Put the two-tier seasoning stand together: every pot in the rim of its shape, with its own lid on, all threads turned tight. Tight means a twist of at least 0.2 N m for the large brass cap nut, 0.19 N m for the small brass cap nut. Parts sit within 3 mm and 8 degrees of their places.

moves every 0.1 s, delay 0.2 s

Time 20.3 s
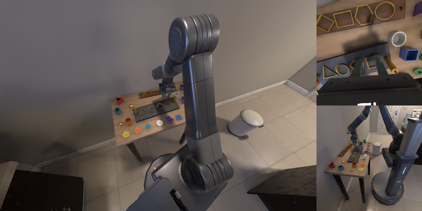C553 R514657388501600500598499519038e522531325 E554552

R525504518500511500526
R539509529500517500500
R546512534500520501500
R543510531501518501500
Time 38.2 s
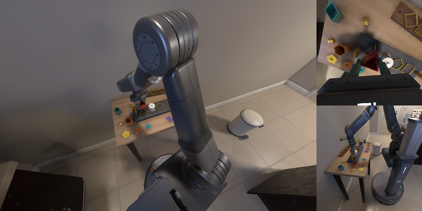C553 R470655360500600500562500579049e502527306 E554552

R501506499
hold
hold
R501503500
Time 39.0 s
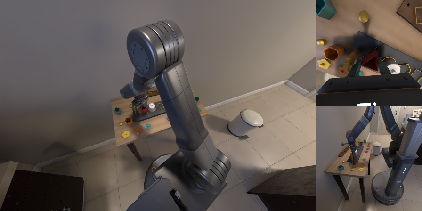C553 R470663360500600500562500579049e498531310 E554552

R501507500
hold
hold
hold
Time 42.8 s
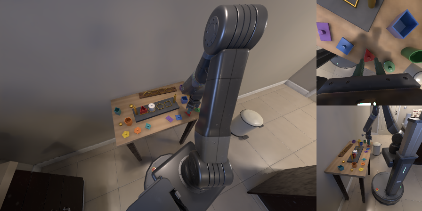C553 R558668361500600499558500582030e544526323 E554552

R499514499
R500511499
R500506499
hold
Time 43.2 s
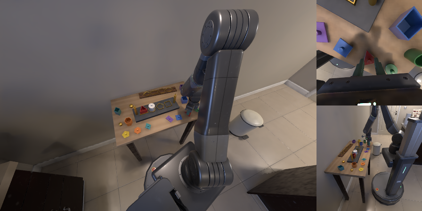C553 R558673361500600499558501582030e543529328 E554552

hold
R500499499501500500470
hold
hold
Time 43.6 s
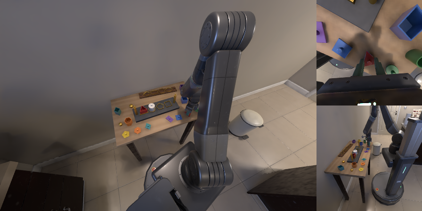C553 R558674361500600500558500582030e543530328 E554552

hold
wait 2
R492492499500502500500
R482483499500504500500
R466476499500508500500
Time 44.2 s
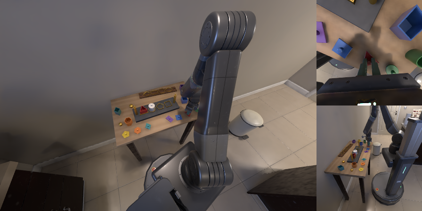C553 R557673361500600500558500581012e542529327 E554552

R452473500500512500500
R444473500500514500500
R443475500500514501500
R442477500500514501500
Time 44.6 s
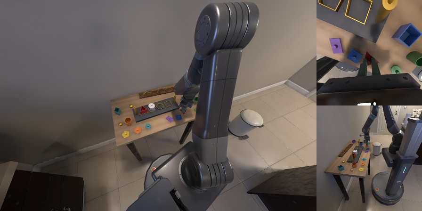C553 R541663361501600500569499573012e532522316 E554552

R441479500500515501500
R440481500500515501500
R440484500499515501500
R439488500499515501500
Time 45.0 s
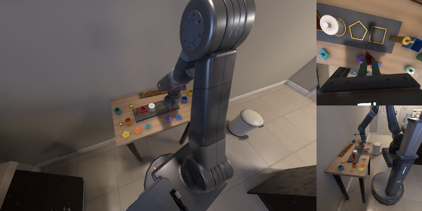C553 R516654361501600500583499556012e523520307 E554552

R439492500500515501500
R439499500500515501500
R441505501500515501500
R452511501500513501500
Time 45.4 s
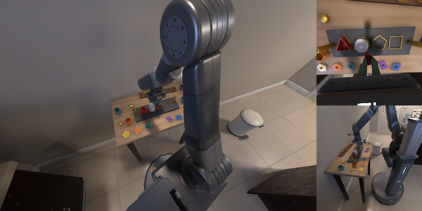C553 R490649361501600500593499537012e512522305 E554552

R466513500500509501500
R483509500
R495503500
R501500500500500500500
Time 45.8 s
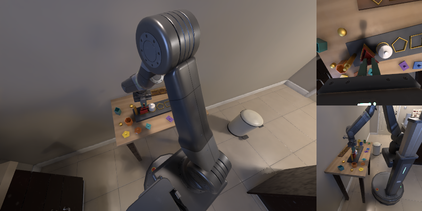C553 R472654361500600500598500521012e503527307 E554552

hold
R501500500
hold
hold
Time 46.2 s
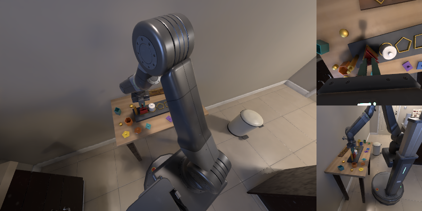C553 R471654361500600500598500521012e502527307 E554552

hold
R502499500
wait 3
R501504500500501501500
R501508500
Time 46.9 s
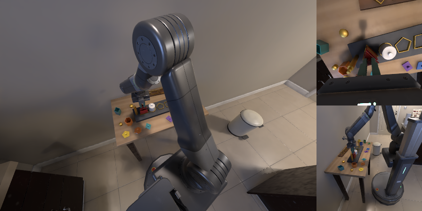C553 R471654361500600500598500521012e502527307 E554552

R501509500
R501506500501500500500
R501505500
R501505500
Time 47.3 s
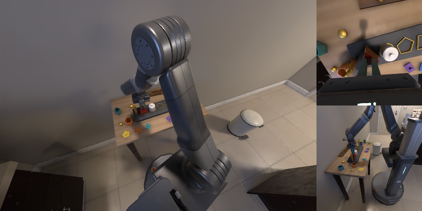C553 R471658362500600500598500520012e501529308 E554552

hold
hold
R501501499500500500513
hold
hold
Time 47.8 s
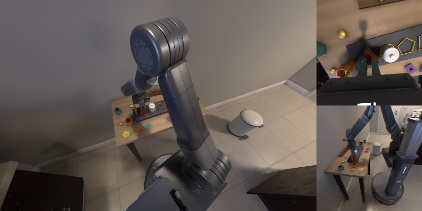C553 R471659362500600501598500520012e501529309 E554552

hold
R502494500
R504483501
R516474505
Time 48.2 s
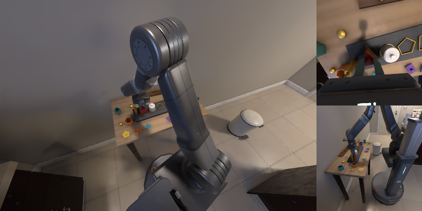C553 R471658362500600501598500520025e501529309 E554552

R534471511
R550473517499501500535
R558477521
R561482522
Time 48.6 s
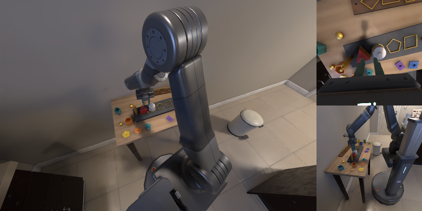C553 R484647366500600500598500520025e511523306 E554552

R562486522
R563489522500501499500
R564491523
R564495523
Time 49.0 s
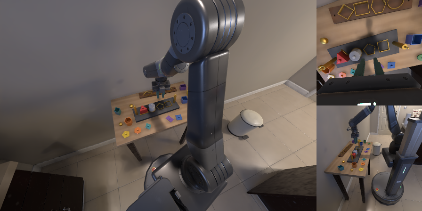C553 R509641376499600500598501519025e524520309 E554552

R564499523501501499500
R564505522
R562512522500501499500
R553524519
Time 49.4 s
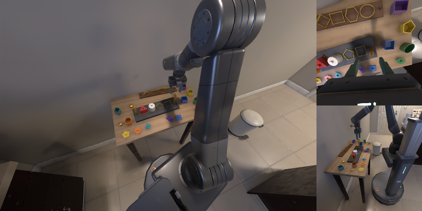C553 R536640386500600500598500517060e535521315 E554552

R538538514
R522545508
R509543503
R502530500
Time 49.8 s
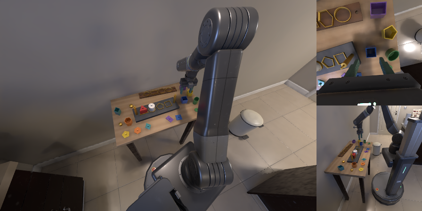C553 R553654392500600499599500517060e541530328 E554552

R500514499
hold
hold
hold
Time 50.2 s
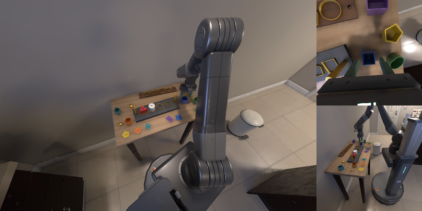C553 R554662392500600500599500517060e541534333 E554552

hold
hold
R499499498
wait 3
R499505499
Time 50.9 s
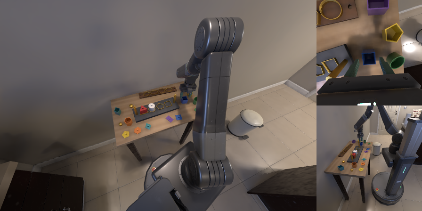C553 R553662392500600500599500517060e541534333 E554552

R499512499
R500516499
R500515499
R500512499
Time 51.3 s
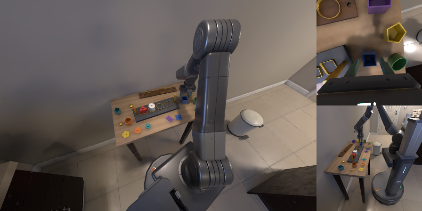C553 R553667392500600500599500517060e541536335 E554552

R500507499
R500503499
hold
hold
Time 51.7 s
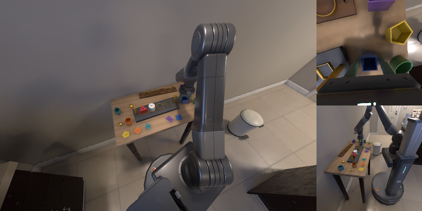C553 R553671392500600500599500517060e541538338 E554552

R500499499500500501474
hold
hold
hold
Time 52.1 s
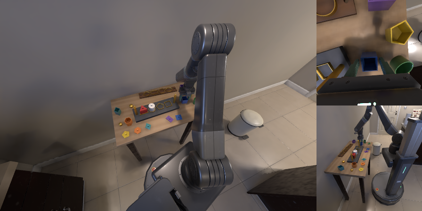C553 R553671392500600500599501517060e541538338 E554552

hold
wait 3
R501484499
R500467499501501499500
R497449497501504499500
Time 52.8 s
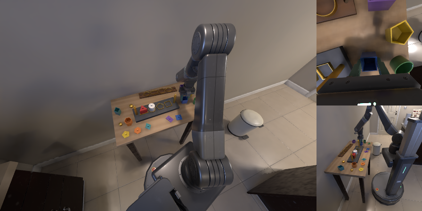C553 R553669392500600499599501517043e541537336 E554552

R492441496500508500500
R484440494499517501500
R476447491499527500500
R469459489500535500500
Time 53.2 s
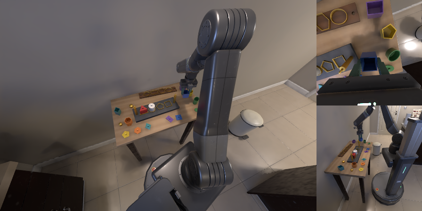C553 R550646391500600500600500503043e540525322 E554552

R464470487500540500500
R461483486500544500500
R460495486500546501500
R461511486500545501500
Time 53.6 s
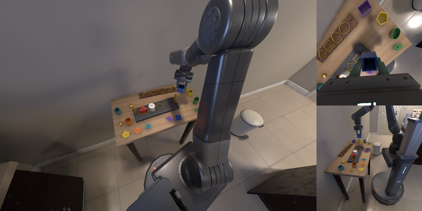C553 R535632386501600500585499448043e535519311 E554552

R464525487500541501500
R474542491500529500500
R486554494500518500500
R495552497
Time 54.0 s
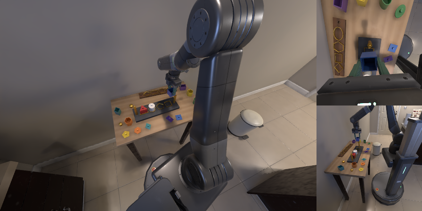C553 R520642381501600500544500410043e528522313 E554552

R499540499
R501522499501500501500
hold
hold
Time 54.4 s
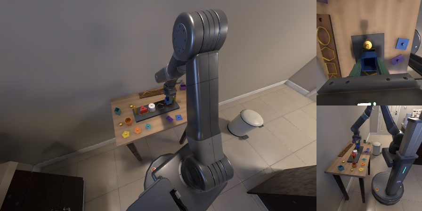C553 R519660380500600500537500407043e524529323 E554552

hold
R500503499
R500507499
R500508499
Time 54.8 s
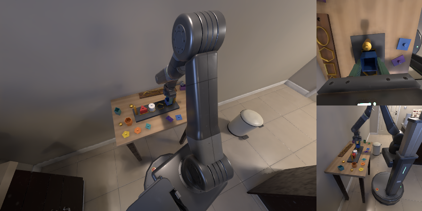C553 R519661381500600500537500407043e523529323 E554552

R500507499
R500506499
R500506499
R500504499
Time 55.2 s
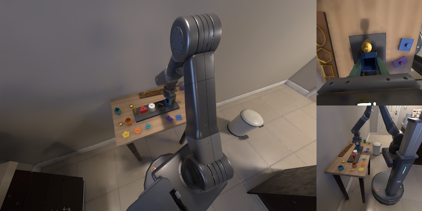C553 R519664380500600500537500407043e523531325 E554552

hold
hold
R500500499500500500511
hold
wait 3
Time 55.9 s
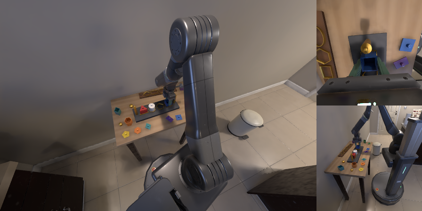C553 R519665380500600500537500407043e522531326 E554552

hold
R501493499
R501482499
R505475493500493500500
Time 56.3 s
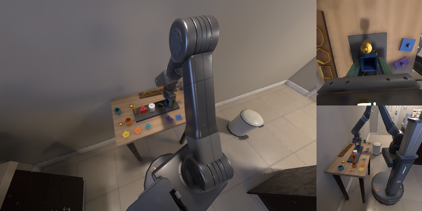C553 R519664380500600500537500407054e522531325 E554552

R511475484500482500500
R516483476500472500500
R520495471500465500500
R522506468500462500476
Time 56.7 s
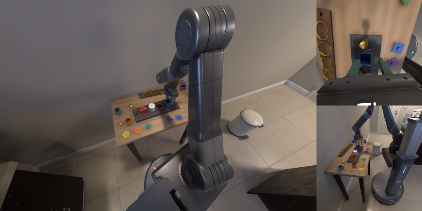C553 R522655375500600500558500419054e527524317 E554552

R522513467500461500500
R522516467500462500500
R521519468499463500500
R518519473500467499500
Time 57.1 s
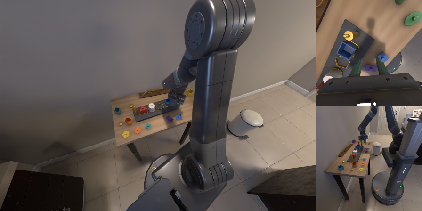C553 R532660361499600500593501463030e530521314 E554552

R514518479500475499500
R509513486500485500500
R504506494500494500500
hold
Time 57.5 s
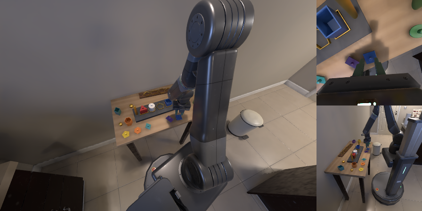C553 R538667352500600500600500500030e531523317 E554552

hold
R500506499500500500500
R500512500
R500514500
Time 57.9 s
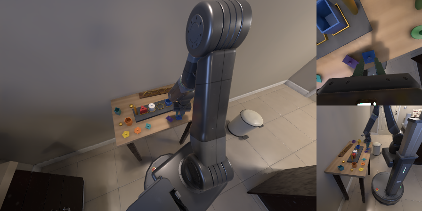C553 R538669352500600500600500501030e531524318 E554552

R501511499
R501506499
hold
hold
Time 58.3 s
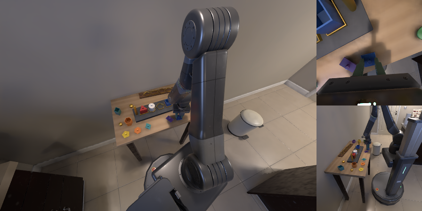C553 R538673352500600500600500501030e529527323 E554552

R500500499500500500470
hold
hold
hold
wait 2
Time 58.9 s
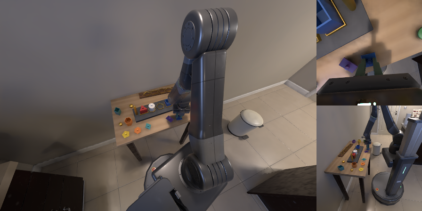C553 R538674352500600500600500501012e529527323 E554552

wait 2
R498485503500499500500
R494471509500498500500
R485462522500496500500
R477460536500493500500
R470466546500491500500
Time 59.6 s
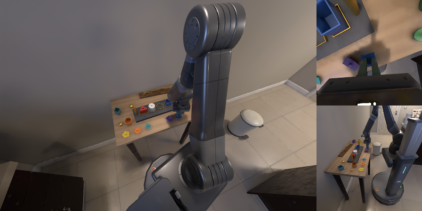C553 R536666355500600500600500503012e530522315 E554552

R468476548500490500500
R472490542500491501500
R479501532500494501500
R489504517501497500500
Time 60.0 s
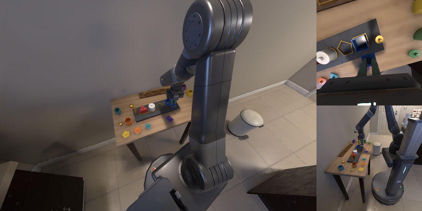C553 R523653374501600500599499516012e527524316 E554552

R497501505
hold
hold
hold
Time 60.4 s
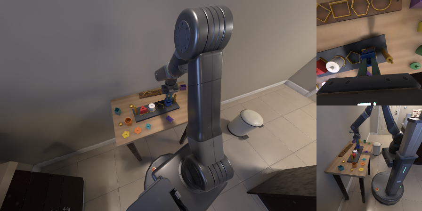C553 R519654380500600500598500520012e525526319 E554552

hold
R500504499
R500508499
R500508499
R500506499
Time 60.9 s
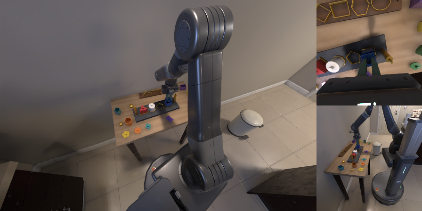C553 R519655380500600500598500520012e524527320 E554552

R500505499
R501505499
hold
hold
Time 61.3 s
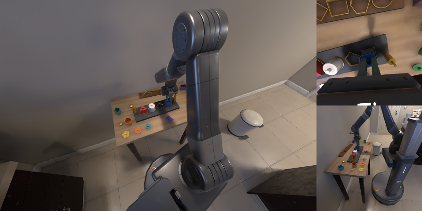C553 R519658380500600500598500520012e524528322 E554552

R500501499499500500513
hold
hold
hold
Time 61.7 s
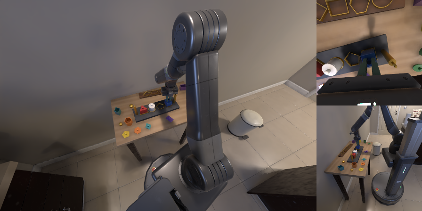C553 R519659380501600500598499520012e523528322 E554552

R501497499
R501485499
R502471500
R508458504
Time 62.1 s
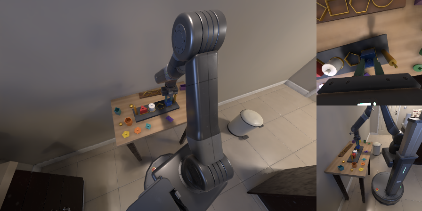C553 R519658380501600499598500520025e524527321 E554552

R517454510
R532466520500499501500
R546485528500498500540
R553503533500498500500
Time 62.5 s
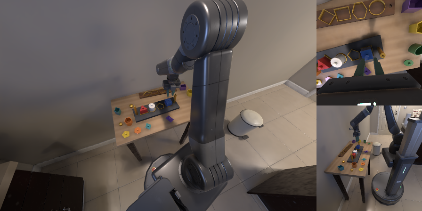C553 R523641384500600500598500521025e531522314 E554552

R553514533
R552523532500499500500
R550528531501498499500
R548532530501498499500
